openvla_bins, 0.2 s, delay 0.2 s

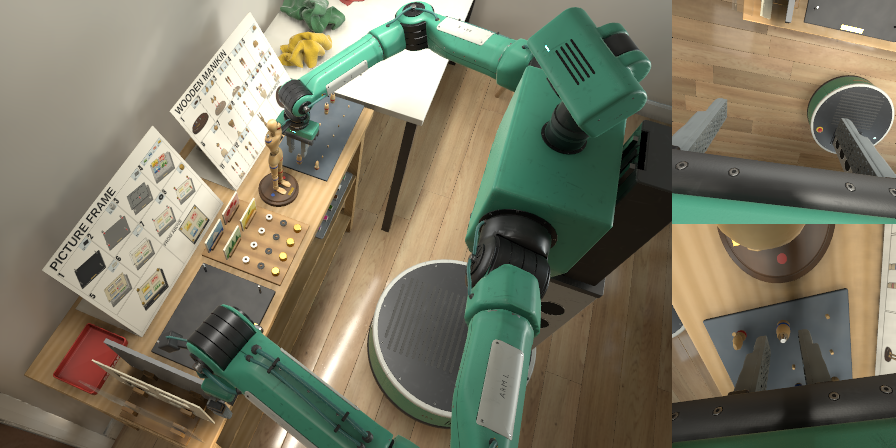R -109 -212 1483, -5 51 86, -91 -37 17, 29. L -159 258 868, -4 50 87, 36 -80 48, 110. Base. Camera 1252, 4 -50 -86

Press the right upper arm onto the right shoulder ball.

128 128 128 128 128 128 68 128 128 128 128 128 128 255 128 128 128
